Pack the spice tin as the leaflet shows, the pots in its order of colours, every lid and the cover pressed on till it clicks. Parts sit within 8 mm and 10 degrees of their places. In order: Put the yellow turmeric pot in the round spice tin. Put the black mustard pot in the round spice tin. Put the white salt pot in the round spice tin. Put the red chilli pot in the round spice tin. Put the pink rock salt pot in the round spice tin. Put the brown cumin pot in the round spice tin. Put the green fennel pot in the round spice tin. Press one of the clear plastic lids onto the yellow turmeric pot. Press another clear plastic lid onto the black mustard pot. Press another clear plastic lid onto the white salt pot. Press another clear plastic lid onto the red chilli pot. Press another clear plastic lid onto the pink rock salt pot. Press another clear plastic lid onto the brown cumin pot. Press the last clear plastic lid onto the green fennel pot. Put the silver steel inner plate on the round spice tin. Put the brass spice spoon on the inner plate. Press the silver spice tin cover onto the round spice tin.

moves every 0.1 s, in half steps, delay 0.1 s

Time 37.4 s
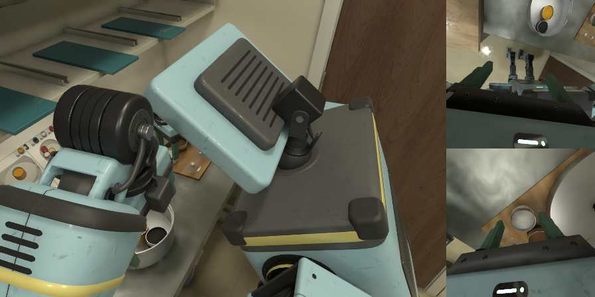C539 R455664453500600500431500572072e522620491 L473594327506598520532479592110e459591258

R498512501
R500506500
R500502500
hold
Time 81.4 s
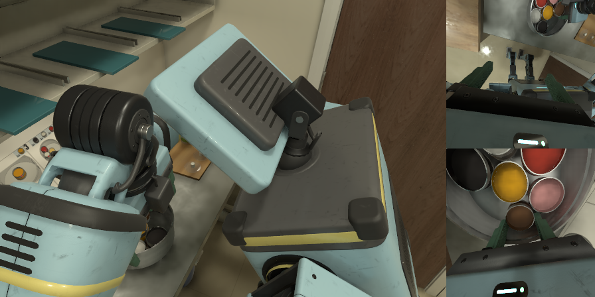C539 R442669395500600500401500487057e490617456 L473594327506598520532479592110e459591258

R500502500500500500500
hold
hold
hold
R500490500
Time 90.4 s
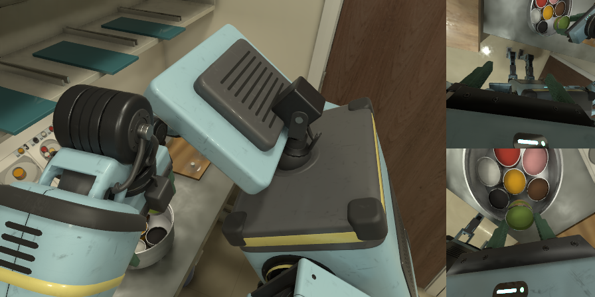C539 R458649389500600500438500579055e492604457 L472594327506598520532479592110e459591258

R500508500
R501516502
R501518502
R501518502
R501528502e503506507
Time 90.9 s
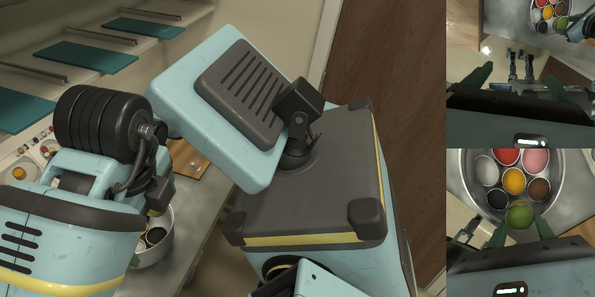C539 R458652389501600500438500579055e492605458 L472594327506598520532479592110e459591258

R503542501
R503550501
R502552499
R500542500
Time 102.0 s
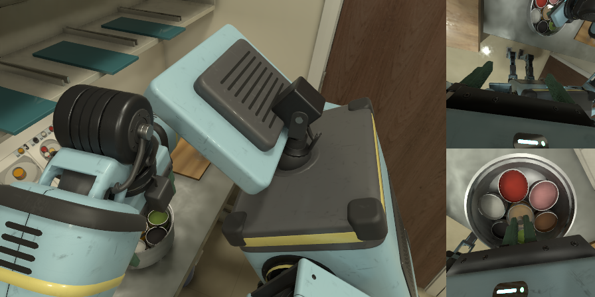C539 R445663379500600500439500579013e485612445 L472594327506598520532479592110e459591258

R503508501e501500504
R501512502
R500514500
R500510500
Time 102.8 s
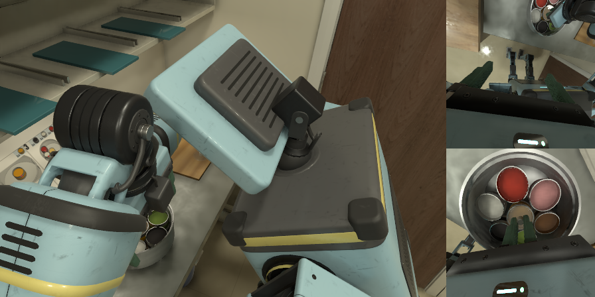C539 R446665379500600500439500579013e486612445 L472594327506598520532479592110e459592258

R499488498
hold
hold
R500498500
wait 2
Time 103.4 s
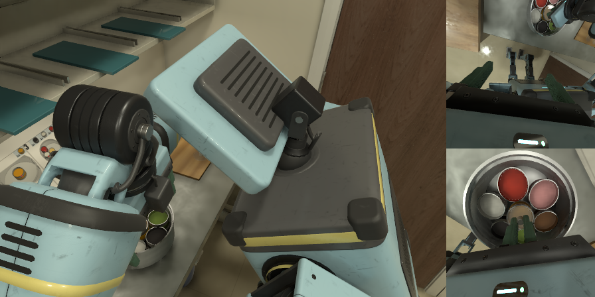C539 R446663379500600500439500579013e486611445 L472594327506598520532479592110e459591258

hold
R501506497
R501512497
R500514500
R500510500500500500515
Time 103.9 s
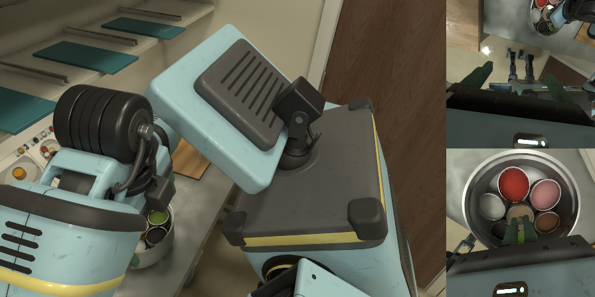C539 R446665379500600500439500579013e485612445 L472594327506598520532479592110e459591258

R500504500500500500513
hold
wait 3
R500490500
R500478500
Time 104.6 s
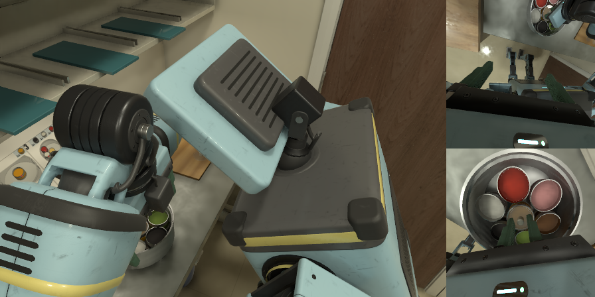C539 R446666379500600500439500579026e485612445 L472594327506598520532479592110e459591258

R500462500
R501454504500500500506
R510460520
R520474541e516482541
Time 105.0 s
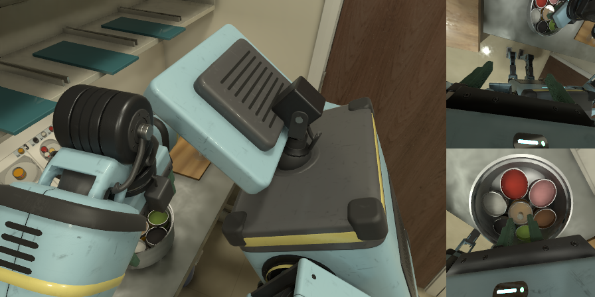C539 R446659379500600500439500579032e486609445 L472594327506598520532479592110e459591258

R530490566e527492565
R537500584e539498584
R540506592
R543514595
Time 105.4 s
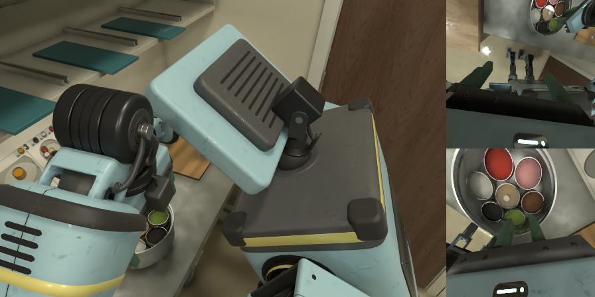C539 R452655392499600500439500579032e492607458 L473594327506598520532479592110e459591258

R543510595
R541506594
R541508594e567506573
R541508595e574502570
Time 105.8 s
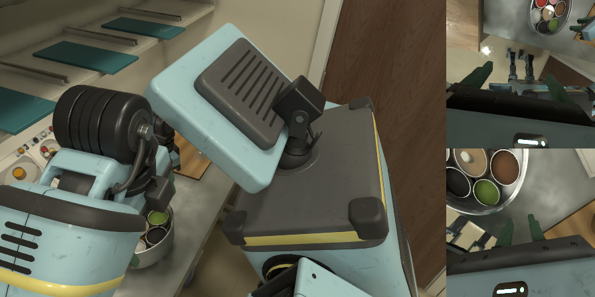C539 R461657412499600500439500579032e504610476 L472594327506598520532479592110e459591258

R541506595
R540506596
R540508596
R540510596
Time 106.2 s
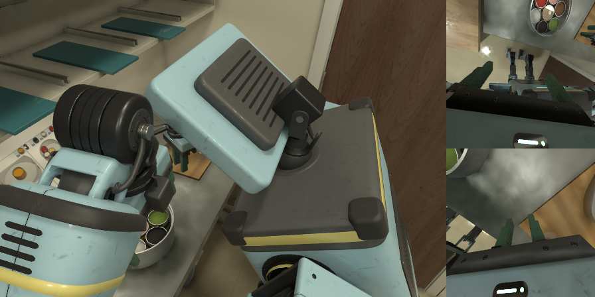C539 R470659433500600500439500579032e521611490 L473594327506598520532479592110e459591258

R540510592
R538510586
R530514572
R524518557e556504517
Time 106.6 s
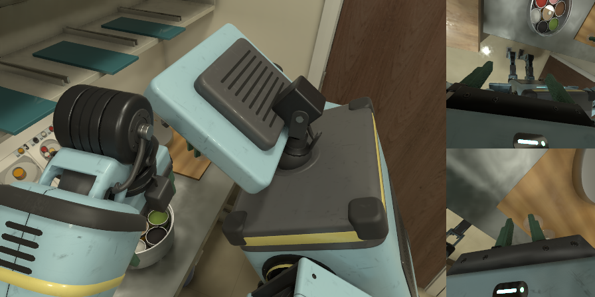C539 R478661452500600500439500579032e539615499 L473594327506598520532479592110e459591258

R516520537
R513520523
R507518512
R502516506
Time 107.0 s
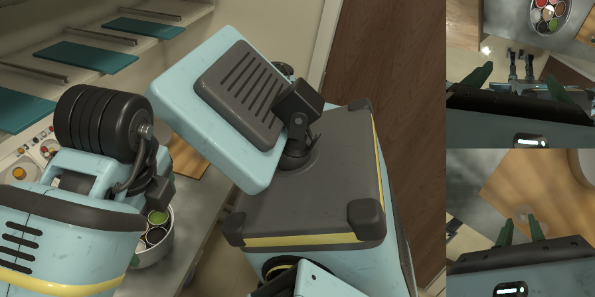C539 R482665461500600500438500579032e548616501 L473594327506598520532479592110e459592259

R501508502
hold
hold
R500500500
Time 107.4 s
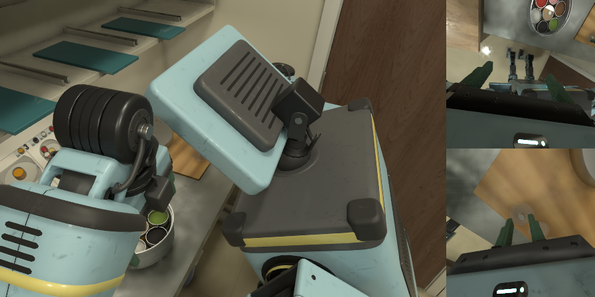C539 R483667462500600500439500579032e549617502 L473594327506598520532479592110e459592259

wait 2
R500506500
R500514500
R498522501
R498524501
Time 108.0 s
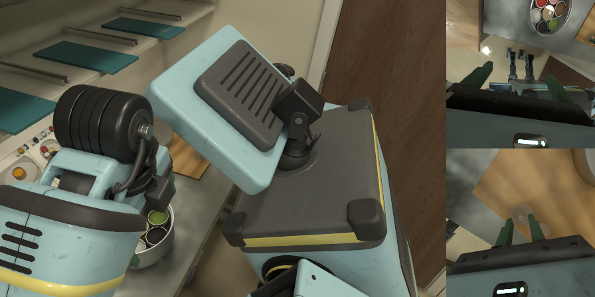C539 R483669462500600500439500579032e549617502 L472594327506598520532479592110e459592259

R498518501
R498510501
R500506500
hold
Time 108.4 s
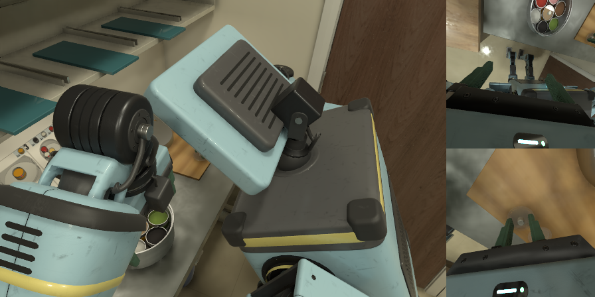C539 R482673462500600500439500579032e549619502 L472594327506598520532479592110e459592259

hold
R500500500500500500475
hold
hold
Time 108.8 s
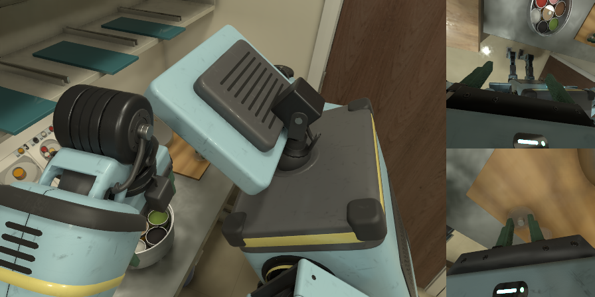C539 R483673462500600500439500579015e549619502 L472594327506598520532479592110e459592259

hold
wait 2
R500492500
R501482502
R501468502
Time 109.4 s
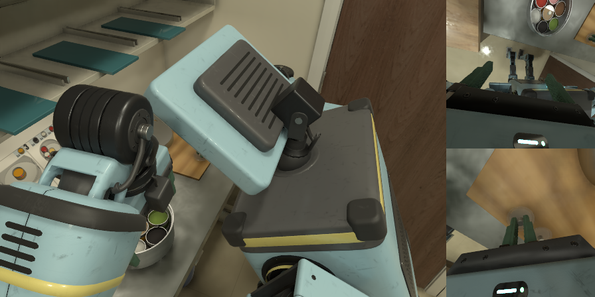C539 R483672462500600500439500579013e549619502 L472594327506598520532479592110e459592259

R500456500
R500456500
R500462500
R500474500
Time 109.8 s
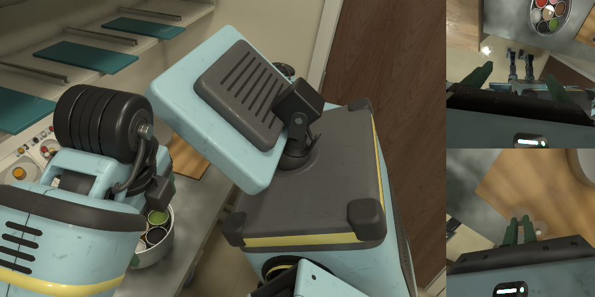C539 R483663462500600500439500579013e549616501 L472594327506598520532479592110e459592259

R500484500
hold
R500498500
hold
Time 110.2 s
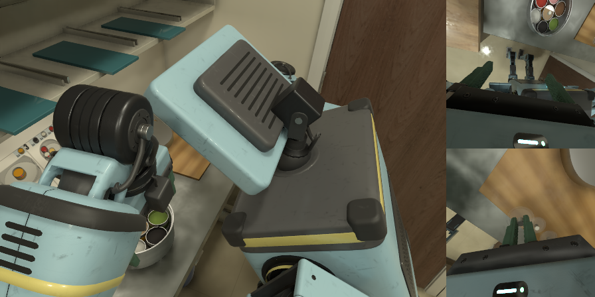C539 R483660462500600500439500579013e548615501 L472594327506598520532479592110e459592259

hold
R498496490
R496492478e486488497
R490484459
R485480439
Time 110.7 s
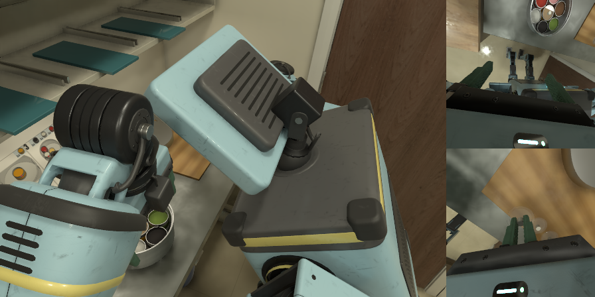C539 R482659460500600500439500579013e547614501 L473594327506598520532479592110e459592259

R480478420
R474478405
R472480399e415478462
R472484401e414478456
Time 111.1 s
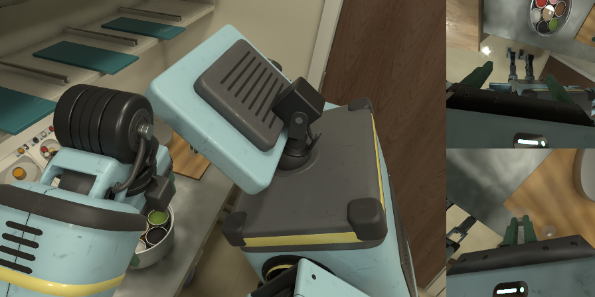C539 R478655444500600500439500579013e533611496 L473594327506598520532479592110e459592259

R474486401e421480451
R474490401e421486445
R472496401e426484441
R472500401
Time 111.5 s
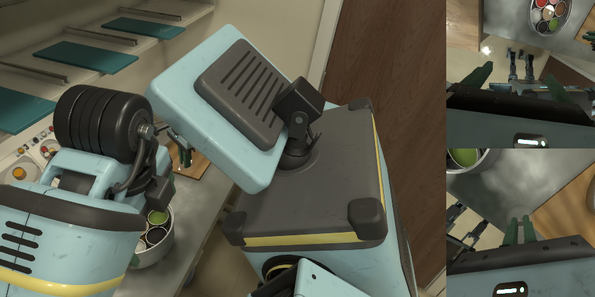C539 R471652420500600500439500579013e511606482 L472594327506598520532479592110e459591258

R473504399
R475506396
R475506398
R476504400e445494414
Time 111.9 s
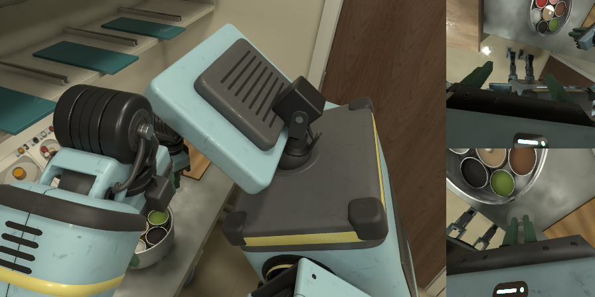C539 R466652401500600500439500579013e500605470 L472594327506598520532479592110e459591258

R476502406e455492417
R478500416e465494426
R483500434e474498439
R487500449e483498455
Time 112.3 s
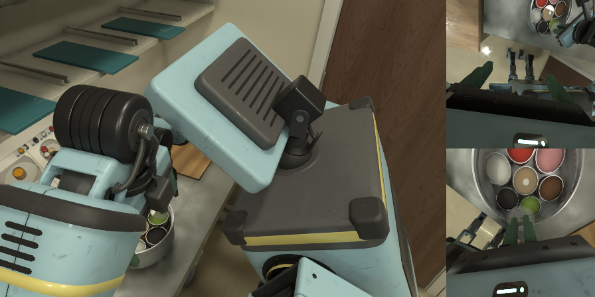C539 R461653379500600500439500579013e488604449 L472594327506598520532479592110e459591258

R491500467e490498469
R497502482
R500502494
hold
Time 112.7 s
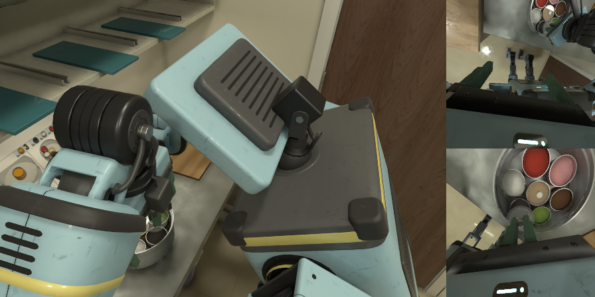C539 R459653373500600500439500579013e487604445 L472595327506598520532479592110e459592258

R497500499
hold
R500502500
hold
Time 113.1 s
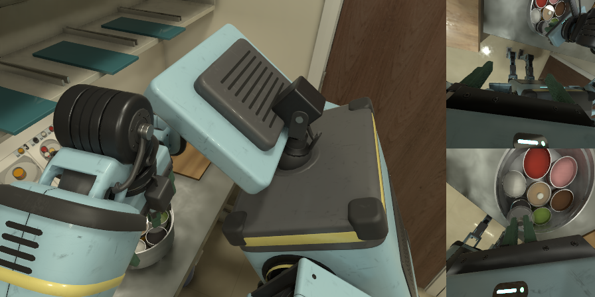C539 R459653372500600500439500579013e487603444 L473594327506598520532479592110e459591258

hold
hold
R500510500
R499522503
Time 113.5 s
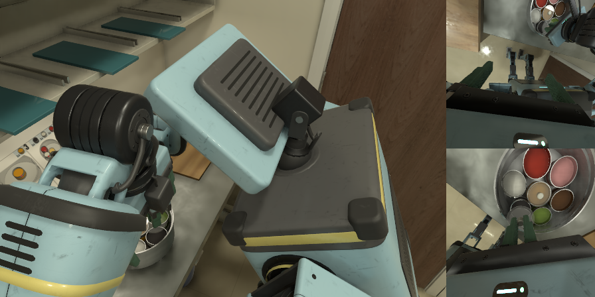C539 R459653373500600500439500579013e487604444 L472594327506598520532479592110e459591258

R499536503
R498544501
R500536500
R500524500
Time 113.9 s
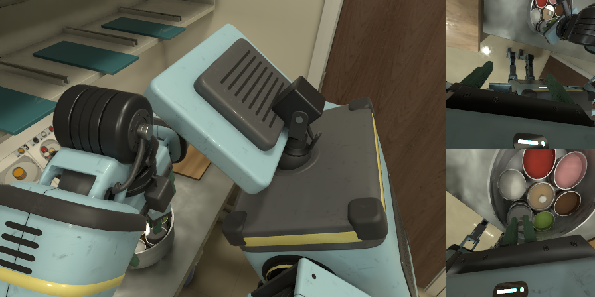C539 R459661373500600500439500579013e486607445 L472594327506598520532479592110e459591258

R500510500
R500504500
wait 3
R499502498
R501506497
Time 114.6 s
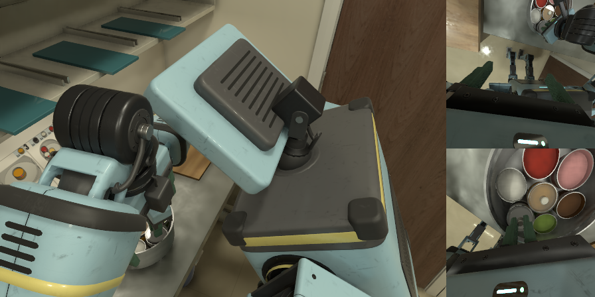C539 R459664373500600500439500579013e486609445 L472594327506598520532479592110e459591258

R501508497
R502506499
R500504500
R500504500
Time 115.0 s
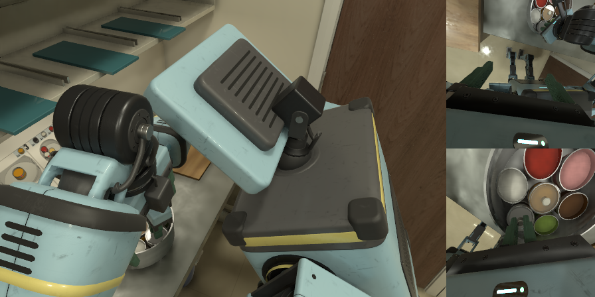C539 R459665373500600500439500579013e486610445 L472594327506598520532479592110e459591258

R502510499
R502514499
hold
hold
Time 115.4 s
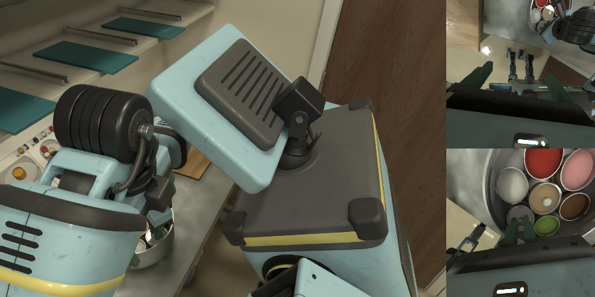C539 R459666373500600500439500579013e486611445 L473594327506598520532479592110e459591258

R501500502
R500490500
R500484500
R501486497e502482499
Re501486497
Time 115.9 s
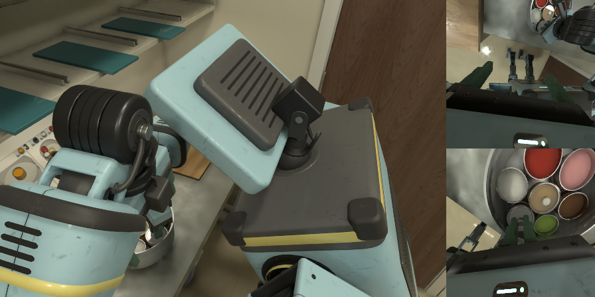C539 R459664373500600500439500579013e486610445 L472594327506598520532479592110e459591258

hold
R498500501
hold
hold
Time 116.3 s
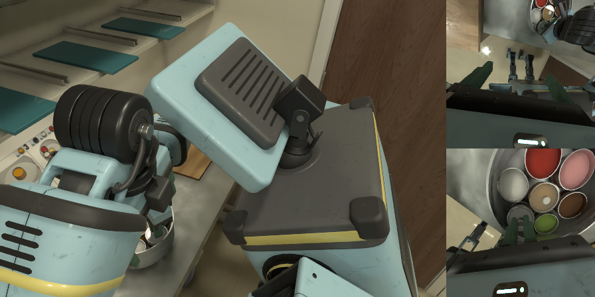C539 R459664372500600500439500579013e486608445 L472594327506598520532479592110e459591258

hold
R500506500
R500512500
R500512500
R500508500500500500515
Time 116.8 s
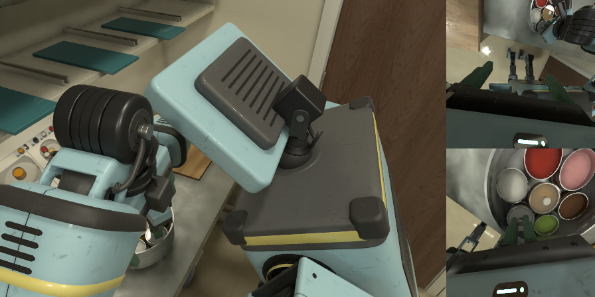C539 R459665372500600500439500579013e486609445 L472594327506598520532479592110e459591258

R499504498500500500513
hold
R500500500
hold
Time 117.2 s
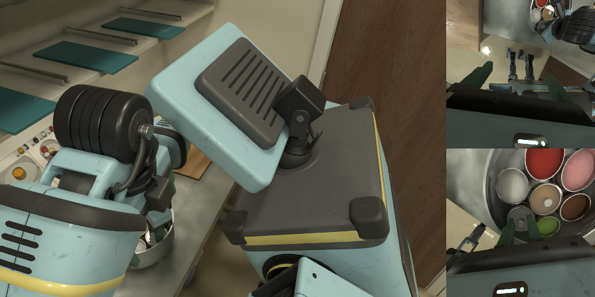C539 R459666372500600500439500579026e486610444 L472594327506598520532479592110e459591258

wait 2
R500488500
R500474500
R501460502
R501456504500502500506
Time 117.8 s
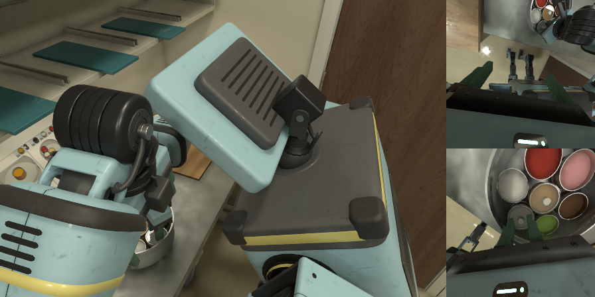C539 R459663372500600500439500579026e486609445 L472594327506598520532479592110e459591258

R503462514500506500500
R507476529500512500500
R517486555500516500500
R524492579500520500500
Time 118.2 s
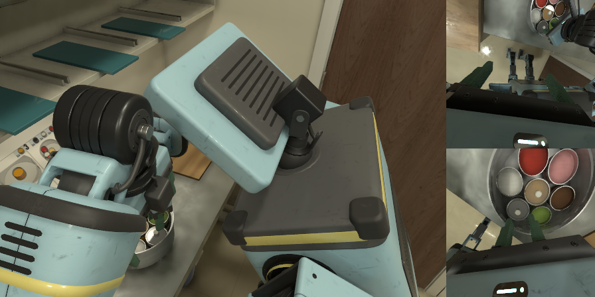C539 R460656375500600500442500582032e487605448 L472594327506598520532479592110e459591258

R527498597500526500500e543498588
R527504603500528500500e555498590
R526506606500530500500e561502590
R527508603499530498500e565508584
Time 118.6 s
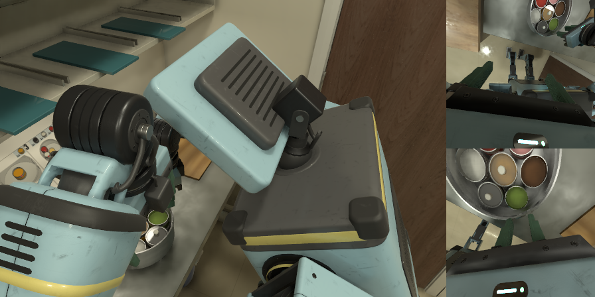C539 R465655395499600500458500591032e496604465 L472594327506598520532479592110e459591258

R530508604501530497500
R530508604502530499500
R530506604500528500500
R529506607500528500500
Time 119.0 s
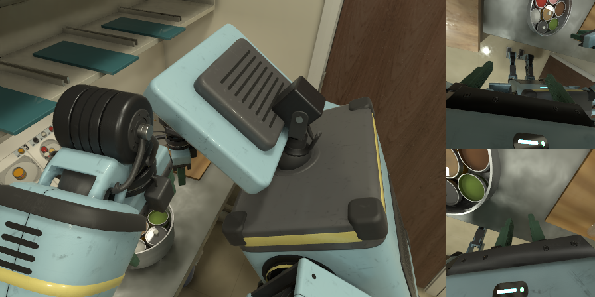C539 R472657417500600500479500598032e512607483 L472594327506598520532479592110e459591258

R529508609502530499500e589510558
R531508606502530499500e592508548
R529508602500530500500e591510540
R530508600500530500500e588512532
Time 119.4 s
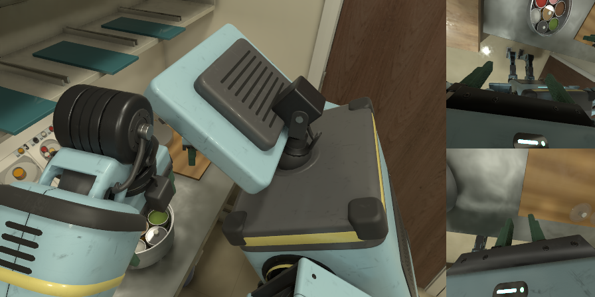C539 R478658440499600500501500600032e532609496 L472594327506598520532479592110e459591258

R528508601500528500500
R528512599502526499500
R526514595501526497500
R524516585499524498500
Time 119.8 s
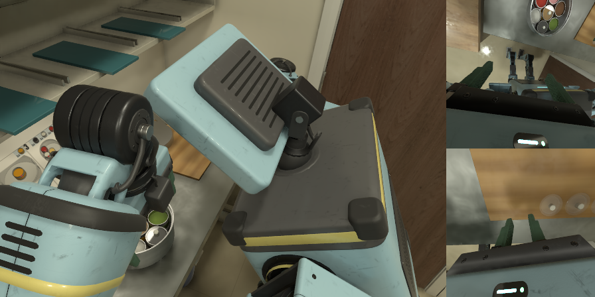C539 R484660462499600500522500598032e550613502 L473594327506598520532479592110e459591258

R519520566500520500500
R513524544503516501500
R507522523502510499500
R502518512
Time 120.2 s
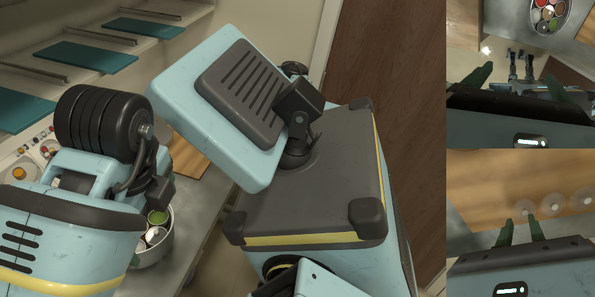C539 R489665477500600500537500593032e561616503 L473594327506598520532479592110e459591258

R500510504500500500500
hold
R500500500
hold
hold
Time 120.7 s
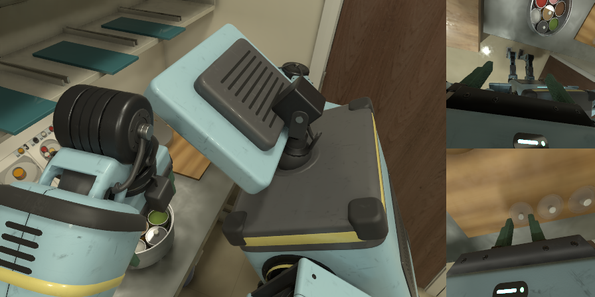C539 R489667478500600500538500593032e562616503 L472594327506598520532479592110e459591258

R500506500
R500514500
R500522500
R499526503
R499520503
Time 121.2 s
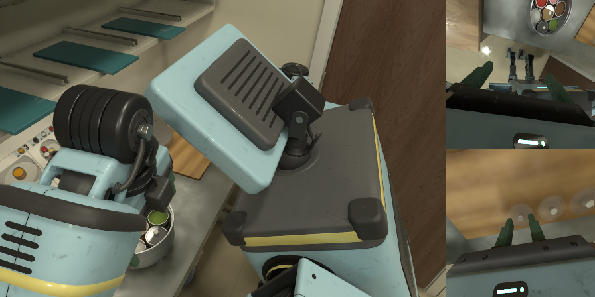C539 R489670478500600500538500593032e562617503 L472594327506598520532479592110e459591258

R501512502
R500506500
hold
hold
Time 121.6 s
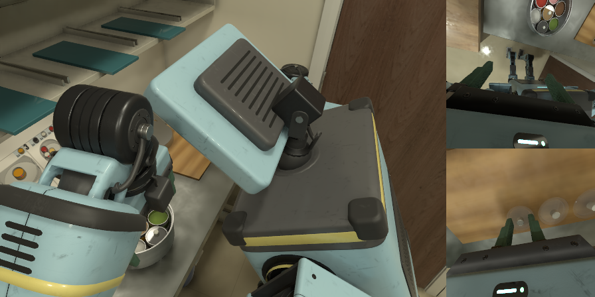C539 R489673478500600500538500593032e562618503 L472594327506598520532479592110e459591258

R500500500500500500475
hold
R498500501
hold
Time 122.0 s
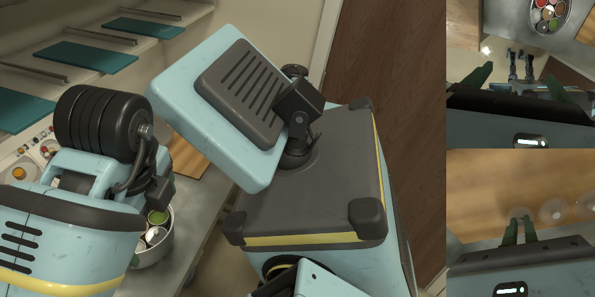C539 R489673478500600500538500593013e562618503 L472594327506598520532479592110e459591258

hold
hold
R500492500
R500482500
R501468502
